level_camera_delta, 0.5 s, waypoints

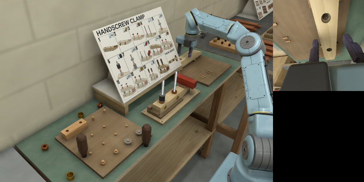R 280 584 1182, 0 100 1, -76 0 65, 54. Base. Camera 665, 0 57 82, 100 0 0

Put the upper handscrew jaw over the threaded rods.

R498526502500500500500 B500500500
